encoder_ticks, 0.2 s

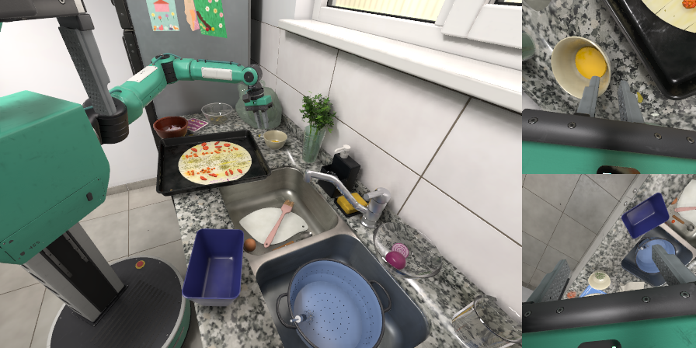R joints 143 20 -100 75 -44 111 -121, 497 -84 1381, 0 0 -100, 0 100 0, 110. L joints 72 107 -69 99 101 -75 73, 408 688 995, 29 -6 -95, -94 17 -30, 26. Torso joints 583. Camera 724 -175 1479, -26 72 -64, 93 37 4
3670,2279,910,2896,1549,3310,668,110,2863,3263,1258,3180,3196,1190,2880,26,583

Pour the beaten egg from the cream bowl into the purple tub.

3670,2279,910,2897,1549,3310,668,110,2849,3248,1233,3165,3190,1229,2873,26,583
